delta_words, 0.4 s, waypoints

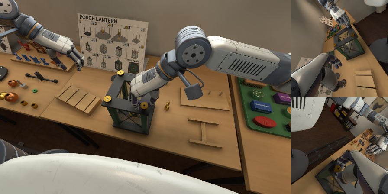R -3 359 221, 0 100 0, -99 0 -11, 16, tips 15 32 125, 24 64 125, 6 61 125, -11 43 56, -22 42 51. L -293 345 386, 0 100 0, -100 0 -1, 44, tips 15 -17 124, 24 -77 125, 6 -76 125, -10 -40 66, -21 -39 59. Base. Head 14 55. Camera 1348, 0 82 57, 100 0 0

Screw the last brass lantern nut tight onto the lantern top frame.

R down 3 close 14t500515496i498491498m500494498r501499501l500500500 L right 0 close 1t500500500i500500500m500500500r500500500l500500500 B500500501
